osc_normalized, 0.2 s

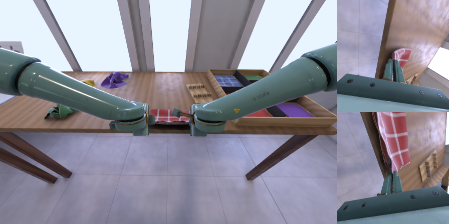R 570 -103 60, 61 4 -79, 79 -3 61, 4. L 572 92 62, 62 -4 -79, 79 3 62, 5. Base. Head 0 42. Camera 227 0 433, 74 0 -67, 0 -100 0

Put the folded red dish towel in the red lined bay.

[0.044, -0.002, 0.163, 0.000, 0.140, 0.016, 1.00, 0.037, -0.002, 0.159, 0.001, 0.139, 0.002, 0.97, 0.000, 0.000, 0.000, 0.000, 0.000]
